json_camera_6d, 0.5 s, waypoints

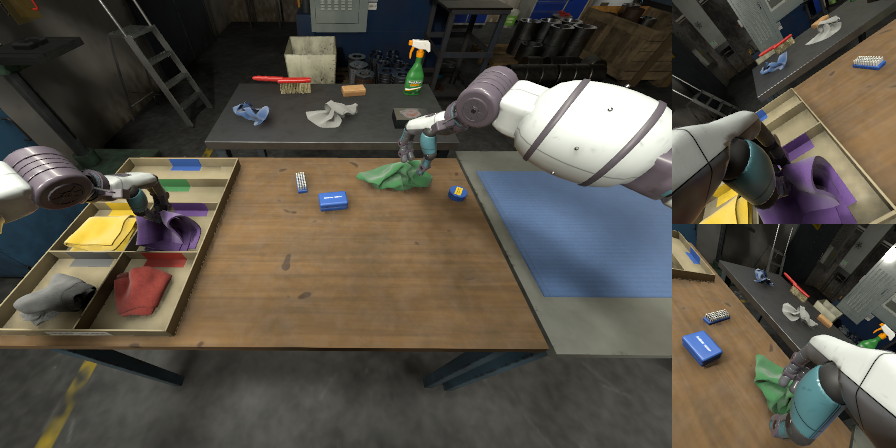R 220 -174 714, 0 64 77, -42 -70 58, 44, tips 21 26 153, 30 90 154, 6 90 154. L -475 -27 684, 0 64 77, 0 77 -64, 4, tips 17 -47 151, 30 -70 154, 7 -73 154. Base. Head 0 50. Camera 1408, 0 -64 -77
{"right": {"position": [0.220, -0.174, 0.714], "rotation": [-0.909, 0.323, -0.262, -0.416, -0.700, 0.581], "gripper": 0.044, "thumb": [0.021, 0.026, 0.153], "index": [0.030, 0.090, 0.154], "middle": [0.006, 0.090, 0.154]}, "left": {"position": [-0.475, -0.027, 0.684], "rotation": [1.000, 0.004, 0.001, -0.003, 0.769, -0.639], "gripper": 0.004, "thumb": [0.017, -0.047, 0.151], "index": [0.030, -0.070, 0.154], "middle": [0.007, -0.073, 0.154]}, "base": [0.000, 0.000, 0.000], "head": [0.001, 0.879]}

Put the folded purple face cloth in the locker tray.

{"right": {"position": [0.220, -0.174, 0.714], "rotation": [-0.909, 0.323, -0.262, -0.416, -0.700, 0.581], "gripper": 0.044, "thumb": [0.021, 0.026, 0.153], "index": [0.030, 0.090, 0.154], "middle": [0.006, 0.090, 0.154]}, "left": {"position": [-0.475, -0.032, 0.721], "rotation": [1.000, 0.005, -0.001, -0.004, 0.770, -0.638], "gripper": 0.000, "thumb": [0.024, -0.071, 0.142], "index": [0.029, -0.054, 0.148], "middle": [0.007, -0.062, 0.150]}, "base": [0.000, 0.000, 0.000], "head": [-0.001, 0.878]}
